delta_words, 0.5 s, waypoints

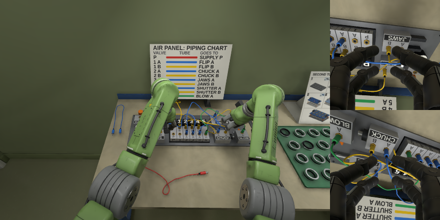R 300 577 470, -12 94 32, -94 0 -35, 21, tips 18 -19 146, 18 18 146, -18 19 146, -18 -18 146. L -7 576 459, -2 97 23, -100 0 -8, 18, tips 18 17 146, 18 -17 147, -18 -17 146, -18 17 146. Base. Head 0 46. Camera 746, 0 72 70, 100 0 0

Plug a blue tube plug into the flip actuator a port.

R left 27 down 5 near 43 tipnear 1 ccw 6 tipright 1t500500500i500499500m500500500r500500500 L left 184 down 29 away 22 tipnear 10 ccw 1 tipright 1 open 1t500500500i500500500m500500500r500500500 B500500500
